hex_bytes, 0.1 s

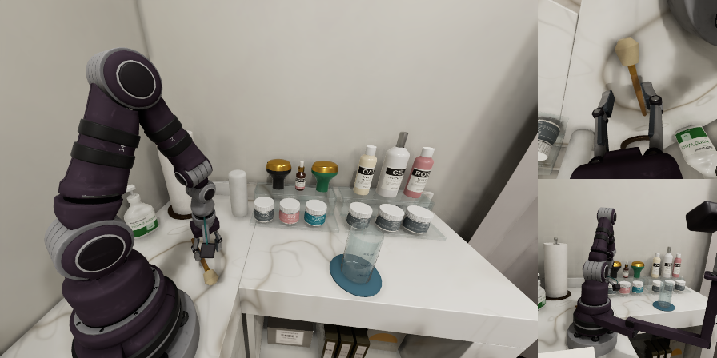R -147 354 340, -12 98 17, -82 0 -58, 38. Camera 418, 0 44 90, 100 0 0

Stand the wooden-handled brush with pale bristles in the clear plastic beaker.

800800800800800800968
